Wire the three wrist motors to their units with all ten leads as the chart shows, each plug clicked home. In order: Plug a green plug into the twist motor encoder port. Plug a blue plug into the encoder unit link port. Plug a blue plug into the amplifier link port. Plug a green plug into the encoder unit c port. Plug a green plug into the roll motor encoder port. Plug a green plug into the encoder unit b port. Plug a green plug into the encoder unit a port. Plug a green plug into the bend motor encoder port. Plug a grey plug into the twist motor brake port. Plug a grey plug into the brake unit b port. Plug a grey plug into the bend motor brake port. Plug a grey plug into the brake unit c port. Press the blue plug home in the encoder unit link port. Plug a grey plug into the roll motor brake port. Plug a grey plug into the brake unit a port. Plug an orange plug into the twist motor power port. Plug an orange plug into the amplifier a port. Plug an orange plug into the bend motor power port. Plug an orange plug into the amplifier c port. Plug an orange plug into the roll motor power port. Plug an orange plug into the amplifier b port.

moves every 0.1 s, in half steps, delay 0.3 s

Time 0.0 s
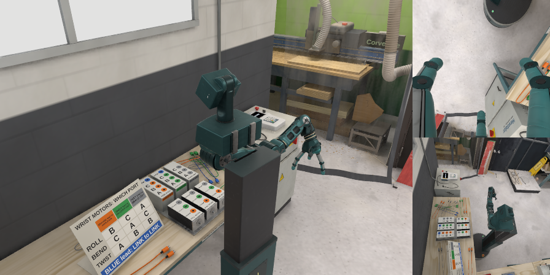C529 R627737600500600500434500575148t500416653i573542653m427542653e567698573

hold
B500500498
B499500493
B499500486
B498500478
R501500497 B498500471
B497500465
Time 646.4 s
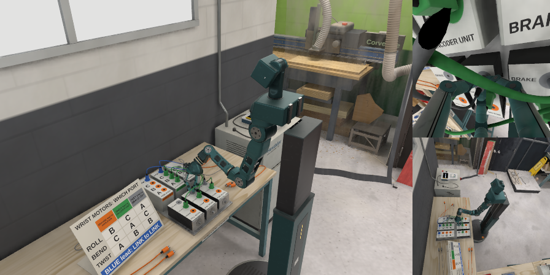C529 R470787620484591462598520508011t500487653i512507653m488507653e543755599

R502496499
R502496499
hold
R500496500
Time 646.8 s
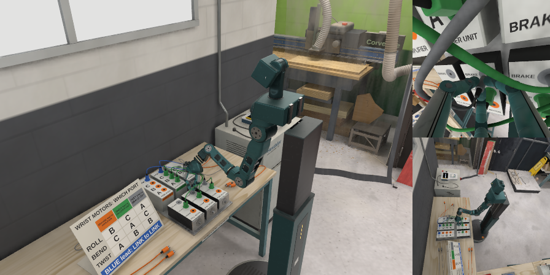C529 R470785620484591462598521508010t500487652i512507653m488507652e543755599

R500494500
R500494500t500512494i485491491m515491491
hold
hold
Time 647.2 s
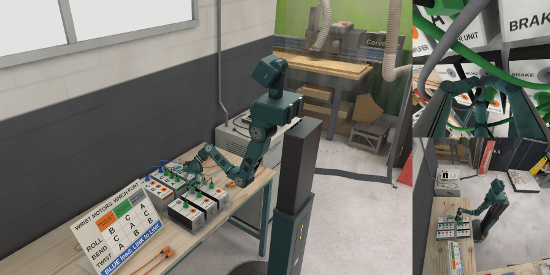C529 R470784620484591462598521507011t500487653i512507653m488507653e543755599

hold
hold
hold
hold
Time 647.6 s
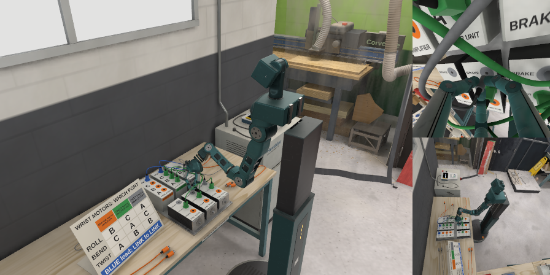C529 R470784620484591462598521508011t500487653i512507653m488507653e543755600

hold
hold
hold
hold
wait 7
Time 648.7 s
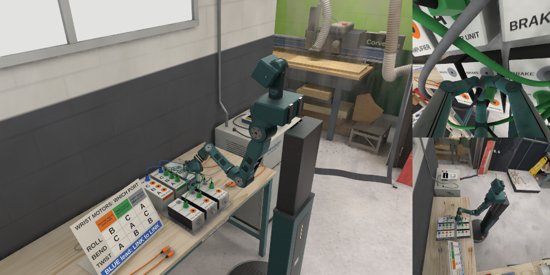C529 R470784620484591462598521508011t500487653i512507653m488507653e543755600

hold
hold
hold
hold
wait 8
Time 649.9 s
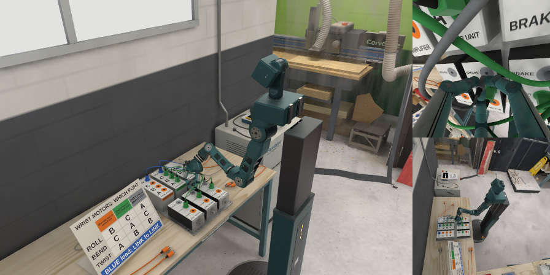C529 R470784620484591462598521508011t500487653i512507653m488507652e543755600

hold
hold
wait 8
R499500498504500498500
R498502496507500497500
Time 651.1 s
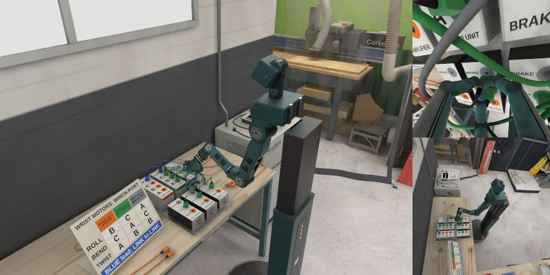C529 R470784620484591462598521508011t500487653i512507653m488507652e543755600

R498502496507500497500
R498502496507500495500
R498502496507500495500
R498502496507500497500
R499502498506500498500
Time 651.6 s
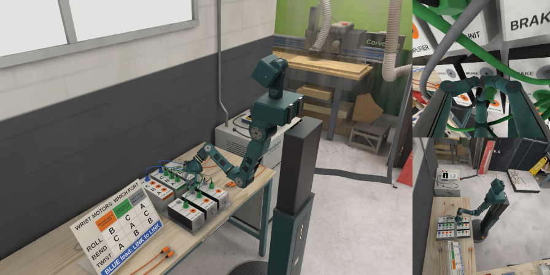C529 R470784620485593465598519508010t500487653i512507653m488507652e543755599

hold
hold
hold
R500500500502500499500
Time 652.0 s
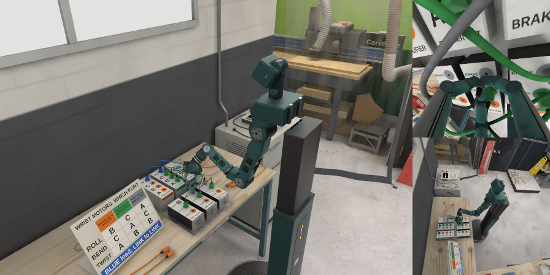C529 R470785619488594470598516509010t500487653i512507653m488507652e542755598

R502500499504502498500
R502500499504504498500
R500500500504504498500
R500500500506504500500
hold
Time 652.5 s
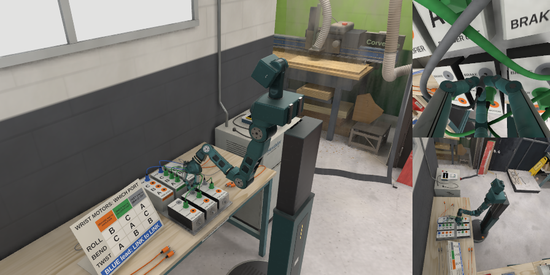C529 R470785619488595471599515508010t500487653i512507653m488507652e542755598

hold
R500500500502500499500
hold
hold
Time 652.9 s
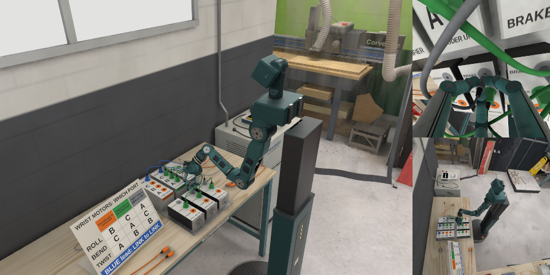C529 R470785619488596475599514507010t500487653i512507653m488507652e543756597

hold
hold
hold
hold
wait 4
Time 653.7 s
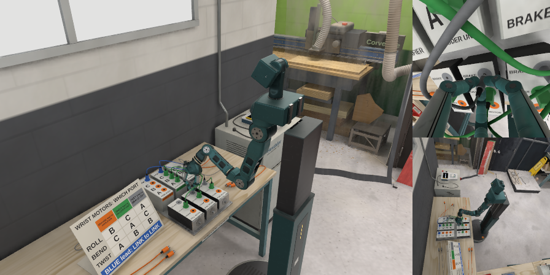C529 R470785619488596475599514507010t500487653i512507653m488507652e543756596

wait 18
R500502500
hold
R500502500
R500502500
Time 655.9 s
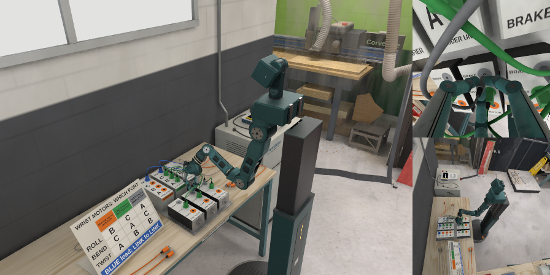C529 R470785619488596475599514507010t500487653i512507653m488507652e543756596

R500504500
hold
R499504498
hold
hold
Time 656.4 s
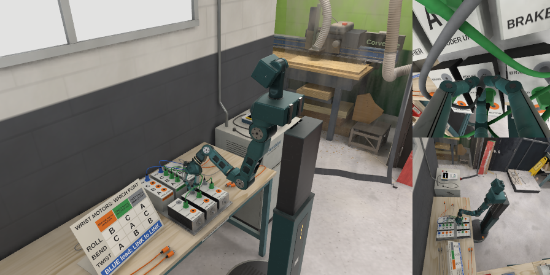C529 R470785619488596475599514507010t500487653i512507653m488507652e543756596

R500502500t500513493i483490489m516491490
R500504500t500512494i484491491m515491492
Rt500513493i483490489m516491490
R502504499t500515492i481489488m519489489
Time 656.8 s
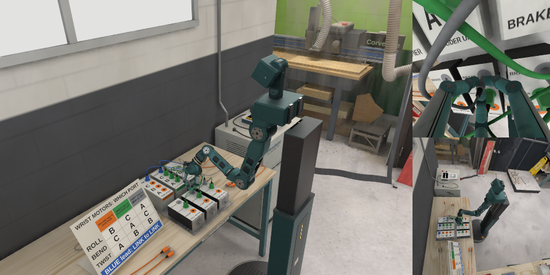C529 R470786619488596475599514507010t500487653i512507653m488507652e543756596

R502506499t500517491i479488486m520488487
R500506500
R500506500
hold
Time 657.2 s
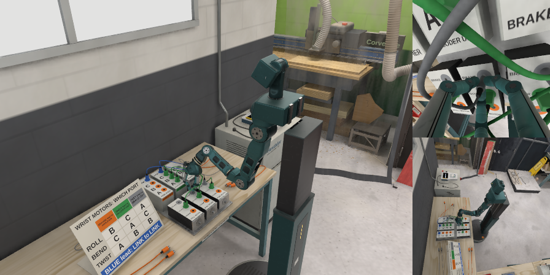C529 R470786619488596475599514507010t500488652i512507653m488507652e543756596

R502504499
hold
hold
hold
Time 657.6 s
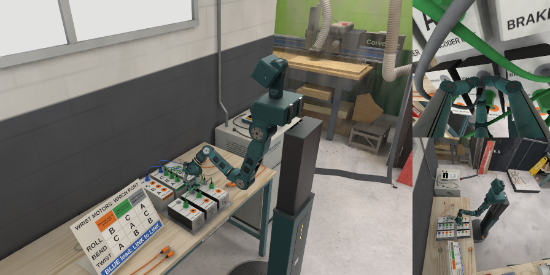C529 R470787620488596475599514507010t500488652i512507653m489507652e543756596

R499504498
R499506498
R497506499
R497506499
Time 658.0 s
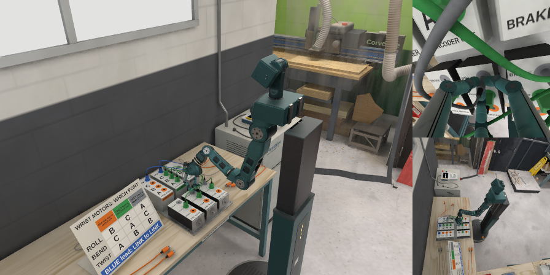C529 R470787620488596475599514507010t500488652i512507653m489507652e543756596

R497506499
R497508499
R499510498
R499510498
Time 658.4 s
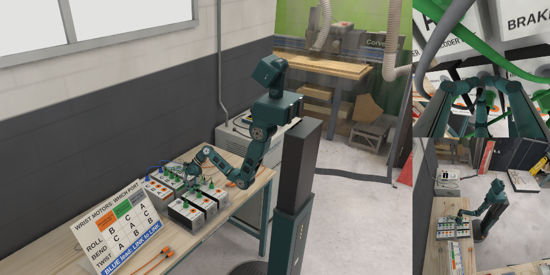C529 R470787620488596475599514507010t500488652i512507652m489507652e543756596

R499510498
R499512498
hold
R499512498
R499514498
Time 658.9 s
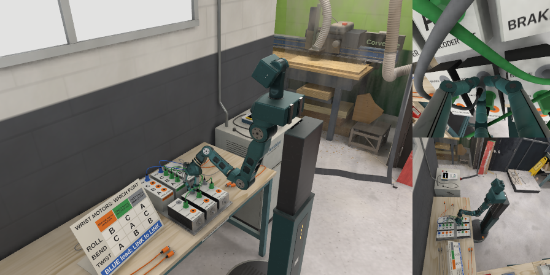C529 R470787620488596475599514507009t500488652i512507652m489507652e543756596

hold
R499512498
hold
hold
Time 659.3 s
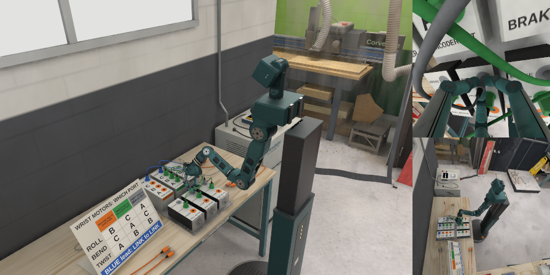C529 R470788619488596475599514507009t500488652i512507652m489507652e544756596

R499510498
hold
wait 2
R500508500
R500504500
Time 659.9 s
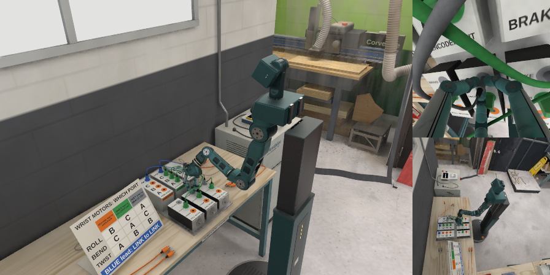C529 R470788619488596475599514507009t500488652i512507652m489507652e544756596

R500502500
R500500500
R500498500
R500496500t500514492i481489488m518490489
Rt500512494i484491491m515491492
Rt500513494i483490490m516491491
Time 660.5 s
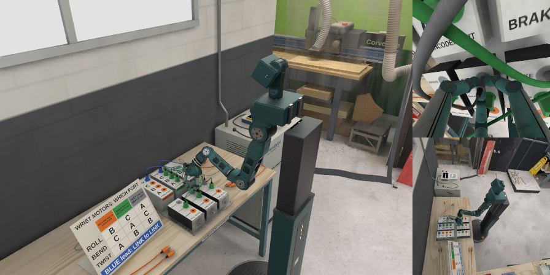C529 R470788619488596475599514507010t500488652i512507652m489507652e544756596

R500496500t500515492i481489488m518490489
Rt500516491i479488486m520489487
hold
hold
R500494500i479488487
hold
R500494500
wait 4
R500498500t500515492i480488487m519489488
R500500500m518489488
R502502499t500510494i486492491m513493492
Rt500500498i497498497m502499497
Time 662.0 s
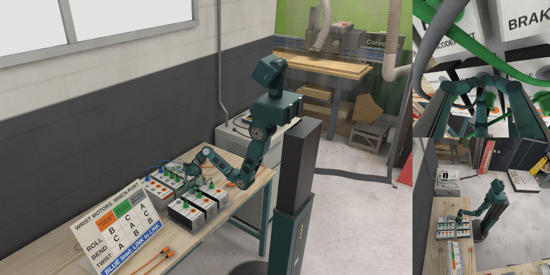C529 R470788619488596475599514507010t500488652i512507653m489507652e544756596

Rt500493500i504502500m495503500
Rt500492500i505503500m494504500
Rt500493501i505503500m494504501
Rt500495500m495503501
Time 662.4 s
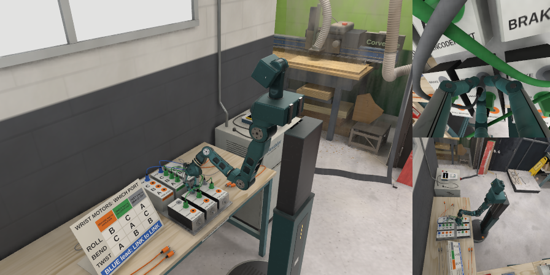C529 R470788619488596475599514507011t500487652i513507652m488507652e544756596

Rt500497500i501501500m496502501
R500500500t500498500
hold
R500498500t500500501
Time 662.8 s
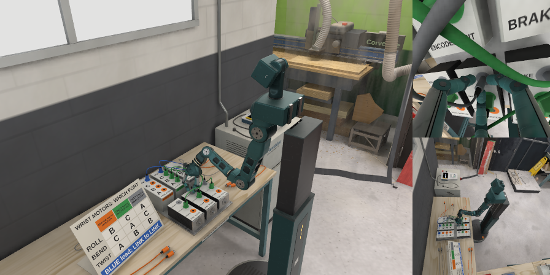C529 R470788620488596475599514507025t500479652i518510652m483510652e544756596

R500494500
R500488500t500501500
R500486500t500501500m499500500
R500486500t500502499
R500486500t500501500m501500500
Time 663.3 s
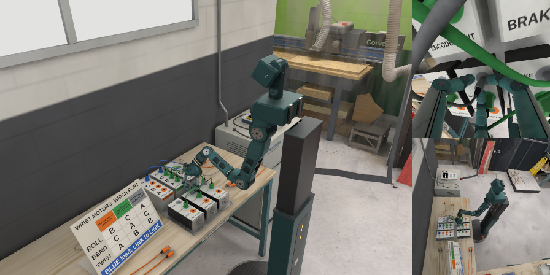C529 R470788620488596475599514507027t500478653i518510652m481511653e544756596

R501484502
R502476506
R505466511
R506460515m501500500
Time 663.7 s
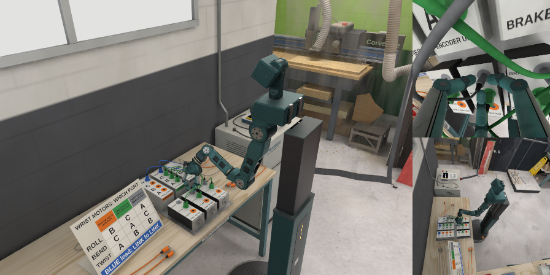C529 R470785620488596475599514507025t500480652i518510652m481511653e543756597

R508460514
R508460514
R506460515
R506460515
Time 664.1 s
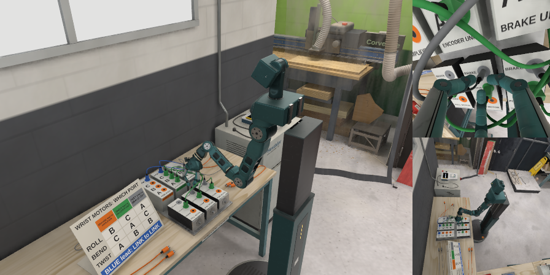C529 R471779622488596475599514507024t500480653i518510652m482511653e541755599

R506460515
R507462512
R506462515
R506464515
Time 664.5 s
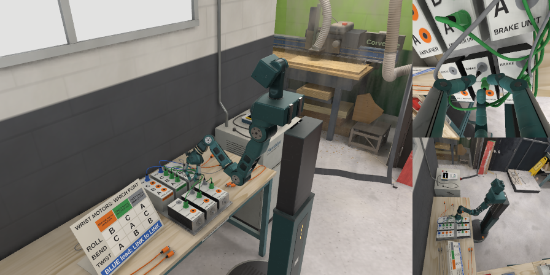C529 R473770625488596475599514507024t500480653i518510652m482510653e538753603

R506466515
R503480507
R501492502
hold
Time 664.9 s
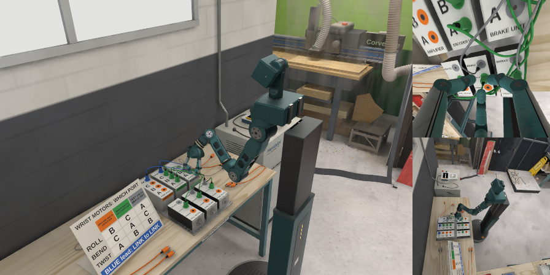C529 R474762628488596475599514507024t500480653i518510652m482510653e535751607

R500500500
R499500503t500499500m499500500
R491498519502498499500
R482496536504494498500
R478496546504492498500i501500500
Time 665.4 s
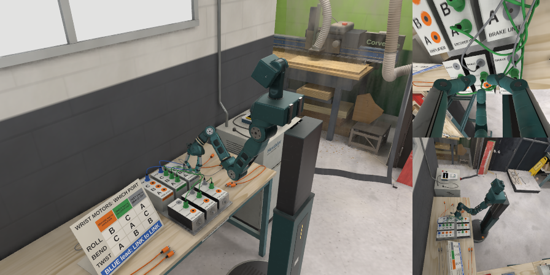C529 R475760629488596475599514507024t500480653i518510652m482510653e534750609

R479496548504492498500
R480494545504492498500
R480494545506492500500
R480496545506492500500
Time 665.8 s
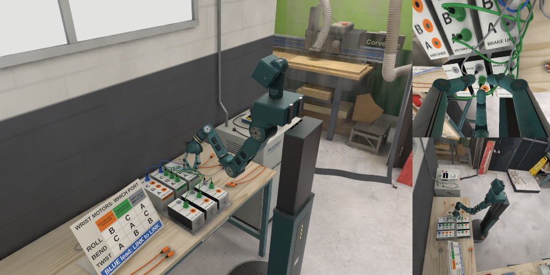C529 R472759635490597477599513510025t500479653i518510652m482511653e531747613

R481496547506492500500
R479500548504492498500
R479504548504492498500
R479506548506492500500
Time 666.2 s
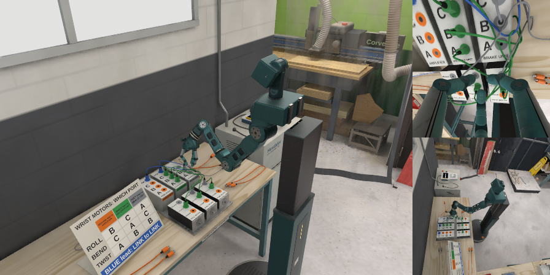C529 R467758645492598479598511517026t500479653i519511652m482511653e526742620

R478506546506492500500
R478504546506492500500
R478504546506492500500
R478504546506492500500
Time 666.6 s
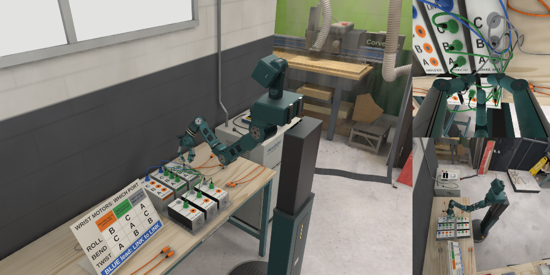C529 R463759655495598482597509523026t500479653i519511652m482511653e522735626

R481504543504492498500
R489502526
hold
R500500500
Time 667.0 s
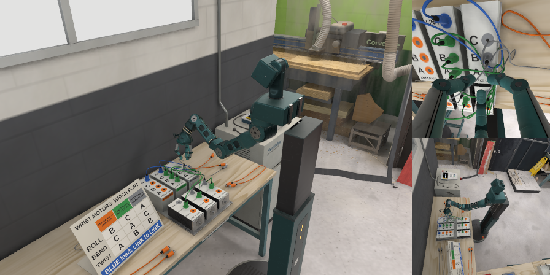C529 R458760665497599485595508529026t500479653i519511652m482511653e517728632

hold
hold
R499506498
R499510498
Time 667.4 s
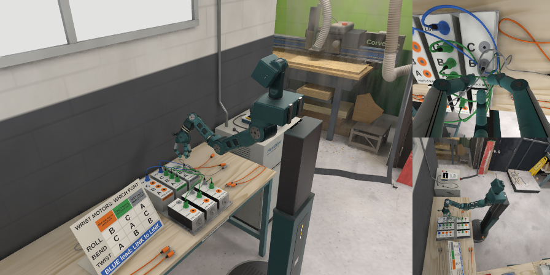C529 R456760668497599486595507531026t500479653i519511652m482511653e516724634

R499512498
R500512500
R500514500503500501500
R500512500
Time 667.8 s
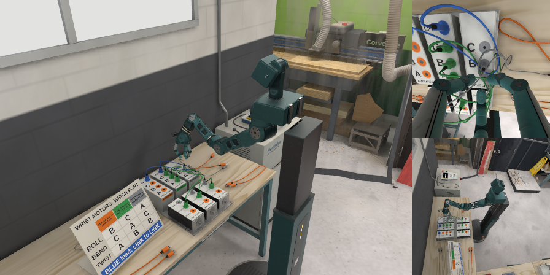C529 R456761668497599486595507531026t500479653i519511652m482511653e516725634

R500512500
R500512500
R500512500
R500510500
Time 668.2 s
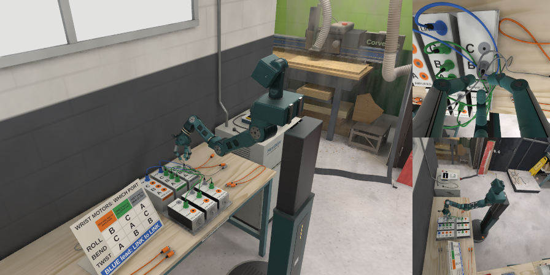C529 R456764668497599487595507531026t500479653i519511652m482511653e517726633

R500510500
R500512500500498500500
R500512500
R499512498
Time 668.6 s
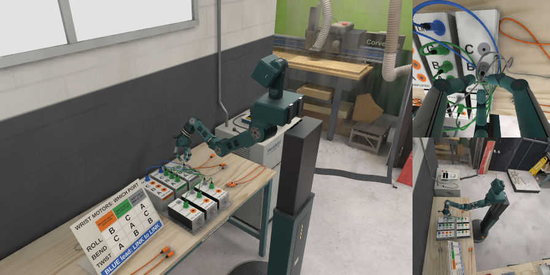C529 R456766668497599487595507532026t500479653i519511652m482511653e517727633

R499512498
R500512500
R498510501
R498512501
